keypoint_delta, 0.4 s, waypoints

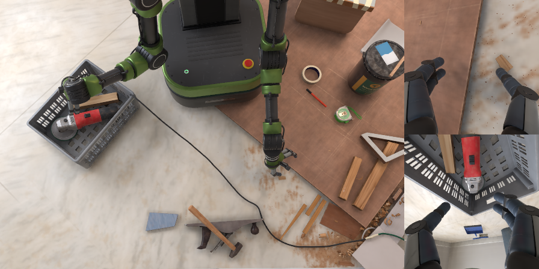R -541 1374 535, -35 93 -10, 35 3 -94, 79, tips 0 -49 145, 12 48 147, -12 48 146. L 398 1610 316, 61 79 -3, -54 39 -75, 95, tips 0 55 146, 12 -57 147, -12 -57 147. Camera 1648, 1 96 28, 100 -1 0

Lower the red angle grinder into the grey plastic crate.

R500500500498500504501500496t500500500i500500500m500500500 L499502495498502497504496505t500506499i500500500m500499500
